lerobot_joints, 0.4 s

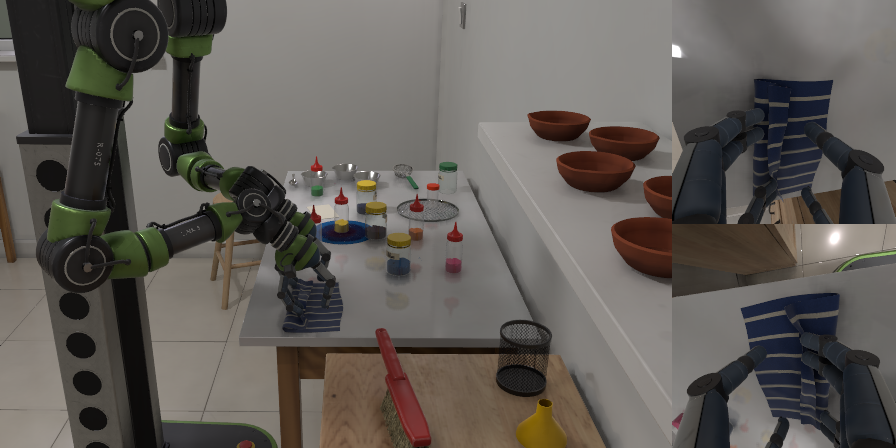R joints -43 -25 121 -39 -58 -127, 357 -67 36, 22 1 -98, -98 -2 -22, 38, tips 0 -28 146, 12 26 147, -12 27 147. L joints -50 -25 121 -42 -66 -122, 335 51 39, 19 0 -98, 98 2 19, 44, tips 0 31 146, 12 -30 147, -12 -30 147. Torso joints 618. Base. Camera 507 -1347 728, -7 93 -37, 100 7 -1
{"right_j1.pos": -43.5, "right_j2.pos": -25.2, "right_j3.pos": 120.6, "right_j4.pos": -39.2, "right_j5.pos": -58.0, "right_j6.pos": -127.4, "right_grip.pos": 30, "right_thumb_x.pos": 0.0, "right_thumb_y.pos": -28.0, "right_thumb_z.pos": 145.7, "right_index_x.pos": 11.5, "right_index_y.pos": 26.3, "right_index_z.pos": 146.8, "right_middle_x.pos": -11.5, "right_middle_y.pos": 27.0, "right_middle_z.pos": 146.8, "left_j1.pos": -50.1, "left_j2.pos": -24.6, "left_j3.pos": 121.2, "left_j4.pos": -41.6, "left_j5.pos": -65.6, "left_j6.pos": -121.7, "left_grip.pos": 35, "left_thumb_x.pos": 0.0, "left_thumb_y.pos": 31.2, "left_thumb_z.pos": 145.8, "left_index_x.pos": 11.5, "left_index_y.pos": -29.8, "left_index_z.pos": 146.7, "left_middle_x.pos": -11.5, "left_middle_y.pos": -29.6, "left_middle_z.pos": 146.5, "t1.pos": 617.8, "forward.pos": 0.0, "left.pos": 0.0, "turn_left.pos": 0.0}

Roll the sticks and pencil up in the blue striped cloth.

{"right_j1.pos": -40.2, "right_j2.pos": -23.0, "right_j3.pos": 119.3, "right_j4.pos": -35.2, "right_j5.pos": -58.0, "right_j6.pos": -132.1, "right_grip.pos": 22, "right_thumb_x.pos": 0.0, "right_thumb_y.pos": -23.0, "right_thumb_z.pos": 144.2, "right_index_x.pos": 11.5, "right_index_y.pos": 22.8, "right_index_z.pos": 145.8, "right_middle_x.pos": -11.5, "right_middle_y.pos": 23.0, "right_middle_z.pos": 145.8, "left_j1.pos": -49.5, "left_j2.pos": -24.3, "left_j3.pos": 120.8, "left_j4.pos": -41.3, "left_j5.pos": -65.0, "left_j6.pos": -122.1, "left_grip.pos": 38, "left_thumb_x.pos": 0.0, "left_thumb_y.pos": 33.2, "left_thumb_z.pos": 145.8, "left_index_x.pos": 11.5, "left_index_y.pos": -31.8, "left_index_z.pos": 146.7, "left_middle_x.pos": -11.5, "left_middle_y.pos": -31.1, "left_middle_z.pos": 146.5, "t1.pos": 617.7, "forward.pos": 0.0, "left.pos": -0.1, "turn_left.pos": 0.0}
